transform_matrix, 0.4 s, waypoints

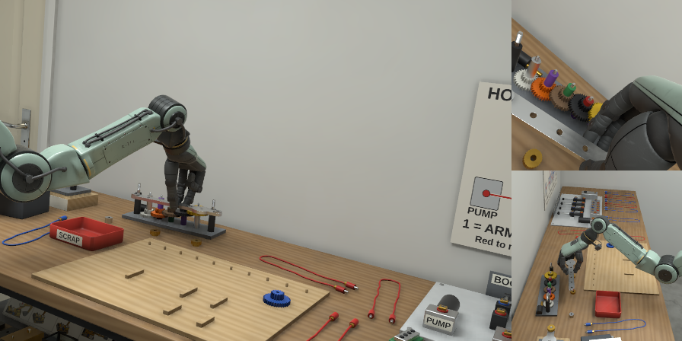R 757 -170 96, 0 0 -100, 99 12 0, 18, tips 19 36 149, 32 73 150, 9 74 149, -14 51 67. Base. Camera -389 -1023 439, 86 48 -17, 50 -86 12
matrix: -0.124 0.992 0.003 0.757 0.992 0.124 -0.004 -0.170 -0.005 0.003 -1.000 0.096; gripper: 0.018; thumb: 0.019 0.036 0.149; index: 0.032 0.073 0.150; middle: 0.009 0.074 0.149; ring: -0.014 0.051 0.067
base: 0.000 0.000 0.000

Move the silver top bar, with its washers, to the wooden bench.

matrix: -0.124 0.992 -0.002 0.746 0.992 0.124 -0.004 -0.178 -0.004 -0.002 -1.000 0.071; gripper: 0.004; thumb: 0.023 0.062 0.140; index: 0.029 0.059 0.145; middle: 0.007 0.063 0.145; ring: -0.014 0.050 0.068
